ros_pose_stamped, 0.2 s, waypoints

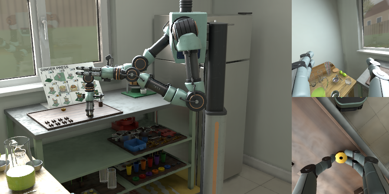R 612 -162 25, 0 0 -100, 1 100 0, 19, tips 0 -19 144, 12 18 146, -12 18 146. L 549 251 373, 100 -2 8, -1 -98 -18, 126, tips 0 75 145, 12 -74 147, -12 -74 147. Base. Camera 193 1770 650, 4 -97 -26, -100 -4 -1
right_pose: {position: {x: 0.6122, y: -0.1623, z: 0.0252}, orientation: {x: -0.007, y: -1.000, z: 0.002, w: 0.001}}
right_gripper: {position: 0.0195}
right_thumb: {thumb_x: 0.0000, thumb_y: -0.0187, thumb_z: 0.1445}
right_index: {index_x: 0.0115, index_y: 0.0181, index_z: 0.1458}
right_middle: {middle_x: -0.0115, middle_y: 0.0177, middle_z: 0.1460}
left_pose: {position: {x: 0.5485, y: 0.2511, z: 0.3730}, orientation: {x: -0.673, y: 0.068, z: -0.734, w: 0.056}}
left_gripper: {position: 0.1261}
left_thumb: {thumb_x: 0.0000, thumb_y: 0.0751, thumb_z: 0.1455}
left_index: {index_x: 0.0115, index_y: -0.0741, index_z: 0.1465}
left_middle: {middle_x: -0.0115, middle_y: -0.0741, middle_z: 0.1465}
base: {forward: 0.0000, left: 0.0000, turn_left: 0.000}

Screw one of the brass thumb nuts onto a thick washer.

right_pose: {position: {x: 0.6122, y: -0.1620, z: 0.0282}, orientation: {x: -0.007, y: -1.000, z: 0.002, w: 0.000}}
right_gripper: {position: 0.0048}
right_thumb: {thumb_x: 0.0000, thumb_y: 0.0049, thumb_z: 0.1335}
right_index: {index_x: 0.0115, index_y: 0.0000, index_z: 0.1388}
right_middle: {middle_x: -0.0115, middle_y: -0.0003, middle_z: 0.1390}
left_pose: {position: {x: 0.5483, y: 0.2513, z: 0.3731}, orientation: {x: -0.673, y: 0.069, z: -0.734, w: 0.057}}
base: {forward: 0.0001, left: 0.0000, turn_left: 0.000}
